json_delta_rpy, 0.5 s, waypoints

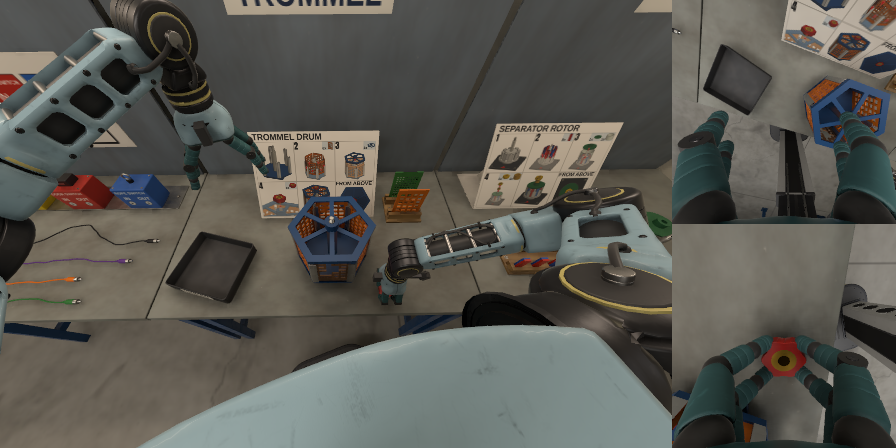R 268 -235 24, -1 0 -100, -95 31 1, 20, tips 19 -18 130, 19 19 130, -19 18 130, -19 -19 130. L 515 67 377, 0 0 -100, 0 -100 0, 112, tips 19 66 131, 19 -66 131, -19 -66 131, -19 66 131. Base. Camera 121 -25 694, 52 -18 -83, -33 -94 0

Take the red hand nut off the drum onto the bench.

{"right": {"position": {"x": -0.1, "y": 0.4, "z": -3.5}, "grip": 0.05, "thumb": {"thumb_x": -0.7, "thumb_y": 15.2, "thumb_z": -6.0}, "index": {"index_x": 0.0, "index_y": -26.4, "index_z": -12.5}, "middle": {"middle_x": 0.0, "middle_y": -25.1, "middle_z": -12.0}, "ring": {"ring_x": 0.0, "ring_y": 25.9, "ring_z": -12.9}}, "left": {"position": {"x": -0.1, "y": -0.1, "z": 0.1}}, "base": {"forward": 0.1, "left": 0.0, "turn_left": 0.0}}
